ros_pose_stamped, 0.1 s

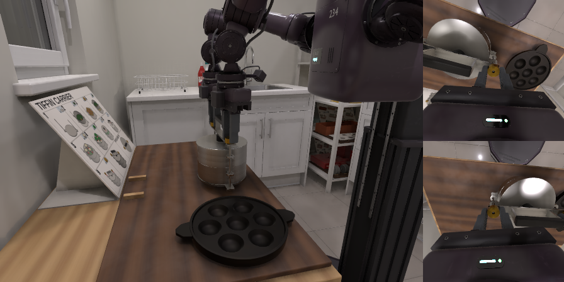R 422 -88 941, 0 0 -100, -36 93 0, 27. L 385 84 943, 0 0 -100, -42 91 0, 26. Base. Camera 428 645 1115, 1 -95 -31, -100 0 -2
right_pose: {position: {x: 0.4222, y: -0.0877, z: 0.9414}, orientation: {x: -0.185, y: 0.983, z: 0.000, w: 0.000}}
right_gripper: {position: 0.0274}
left_pose: {position: {x: 0.3848, y: 0.0843, z: 0.9431}, orientation: {x: -0.212, y: 0.977, z: 0.000, w: 0.000}}
left_gripper: {position: 0.0264}
base: {forward: 0.0000, left: 0.0000, turn_left: 0.000}

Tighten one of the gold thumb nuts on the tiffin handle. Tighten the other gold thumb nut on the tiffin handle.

right_pose: {position: {x: 0.4222, y: -0.0878, z: 0.9418}, orientation: {x: -0.182, y: 0.983, z: 0.000, w: 0.000}}
right_gripper: {position: 0.0214}
left_pose: {position: {x: 0.3845, y: 0.0847, z: 0.9444}, orientation: {x: -0.211, y: 0.977, z: 0.000, w: 0.000}}
left_gripper: {position: 0.0205}
base: {forward: -0.0001, left: 0.0001, turn_left: 0.000}
